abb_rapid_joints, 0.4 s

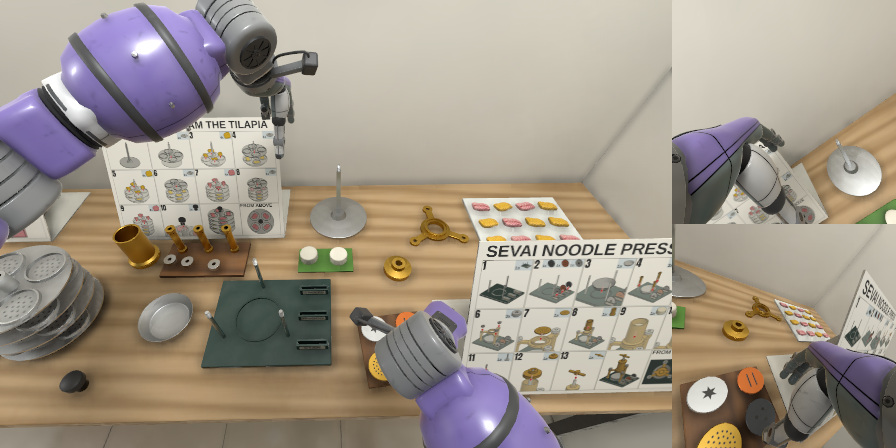R joints 4 18 -36 130 -28 -107 74, 298 -153 92, 1 -1 -100, 71 -71 1, 66, tips 15 6 125, 24 87 125, 6 87 125, -10 41 66. L joints 89 29 -69 85 49 -80 52, 597 97 318, 0 0 -100, -100 0 0, 96, tips 15 12 123, 23 -106 124, 6 -106 125, -10 -40 66. Torso joints 526. Base. Head 0 48. Camera 99 0 621, 67 0 -74, 0 -100 0
T_ROB_R: MoveAbsJ [4.4,18.0,-36.3,129.7,-28.4,-107.4,73.9], vmax, fine, tool0;
T_ROB_R: g_MoveTo 66.0;
T_ROB_R: Set_thumb [15.2,6.3,124.8];
T_ROB_R: Set_index [23.7,87.3,125.5];
T_ROB_R: Set_middle [6.0,87.4,125.2];
T_ROB_R: Set_ring [-9.8,40.5,66.1];
T_ROB_L: MoveAbsJ [88.8,28.7,-69.4,84.6,49.0,-80.3,51.5], vmax, fine, tool0;
T_ROB_L: g_MoveTo 96.0;
T_ROB_L: Set_thumb [15.1,12.3,123.0];
T_ROB_L: Set_index [23.2,-105.5,124.3];
T_ROB_L: Set_middle [6.2,-106.2,125.3];
T_ROB_L: Set_ring [-10.2,-40.4,66.1];
Set_torso [526.3];
Set_base [0.0,0.0,0.0];
Set_head [-0.1,48.0];

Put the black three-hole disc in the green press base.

T_ROB_R: MoveAbsJ [0.8,17.6,-35.3,122.0,-29.7,-97.6,77.9], vmax, fine, tool0;
T_ROB_R: g_MoveTo 66.6;
T_ROB_R: Set_index [23.7,87.6,125.5];
T_ROB_R: Set_middle [5.9,87.6,125.3];
T_ROB_R: Set_ring [-9.8,40.6,66.1];
T_ROB_L: MoveAbsJ [88.8,28.8,-69.3,84.7,49.0,-80.4,51.6], vmax, fine, tool0;
T_ROB_L: Set_thumb [15.1,12.0,123.1];
T_ROB_L: Set_index [22.6,-105.7,124.2];
T_ROB_L: Set_ring [-10.1,-40.1,66.7];
Set_head [0.0,48.0];
